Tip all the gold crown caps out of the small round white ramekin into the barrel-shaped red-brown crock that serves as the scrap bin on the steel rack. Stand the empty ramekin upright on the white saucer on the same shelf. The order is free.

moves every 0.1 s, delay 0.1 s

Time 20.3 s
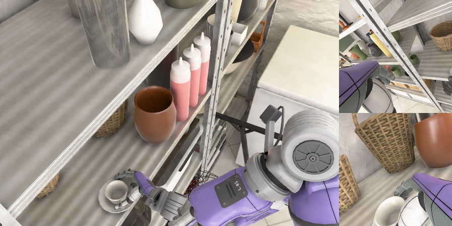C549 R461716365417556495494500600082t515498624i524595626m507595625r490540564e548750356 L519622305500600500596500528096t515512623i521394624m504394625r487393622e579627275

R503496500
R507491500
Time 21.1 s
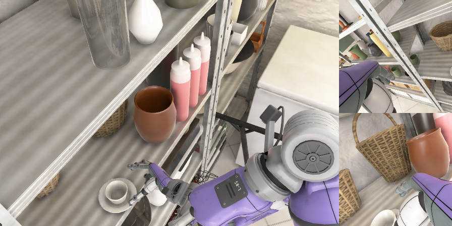C549 R477702366414551493490497599096t515489623i524604625m507606626r490541566e547749356 L519622305500600500596500528096t515512623i521394624m504394625r487393622e579627275

R529483502503497506500
R523487502503498505500
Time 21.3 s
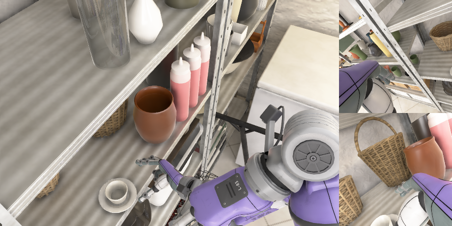C549 R483698366412547493488494599096t515488623i524605625m507606625r490541566e547750358 L519622305500600500596500528096t515512623i521394624m504394625r487393622e579627275

R515490501502498504500
R507495501
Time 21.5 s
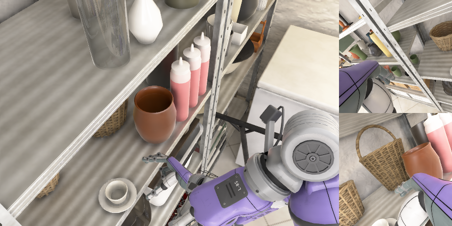C549 R487696367411544492487492599096t515488623i524604625m507606625r490541566e548750358 L519622305500600500596500528096t515512623i521394624m504394625r487393622e579627275

R503498501
hold
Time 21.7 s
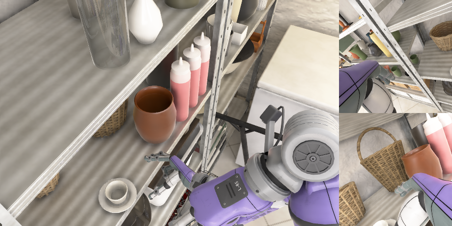C549 R487696367411544492487492599096t515488623i524604625m507606625r490541566e548750358 L519622305500600500596500528096t515512623i521394624m504394625r487393622e579627275

hold
hold
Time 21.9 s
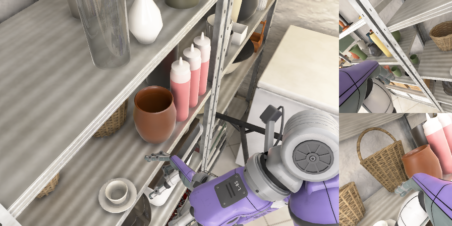C549 R487696367411544492487492599096t515488623i524604625m507606625r490541566e548750358 L519622305500600500596500528096t515512623i521394624m504394625r487393622e579627275

hold
hold
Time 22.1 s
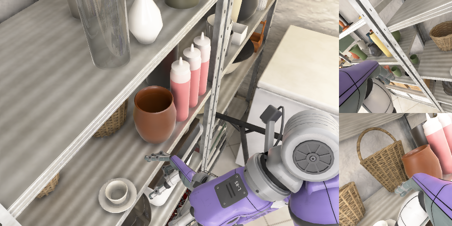C549 R487696367411544492487492599096t515488623i524604625m507606625r490541566e548750358 L519622305500600500596500528096t515512623i521394624m504394625r487393622e579627275

hold
hold
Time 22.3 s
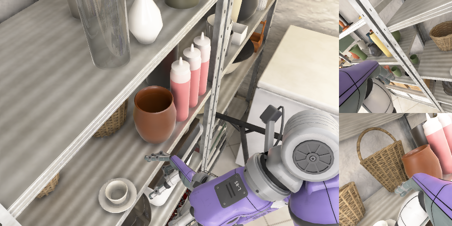C549 R487696367411544492487492599096t515488623i524604625m507606625r490541566e548750358 L519622305500600500596500528096t515512623i521394624m504394625r487393622e579627275

hold
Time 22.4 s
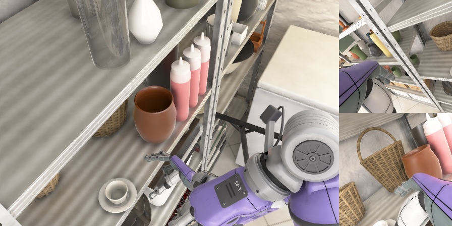C549 R487696367411544492487492599096t515488623i524604625m507606625r490541566e548750358 L519622305500600500596500528096t515512623i521394624m504394625r487393622e579627275

hold
hold
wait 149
done
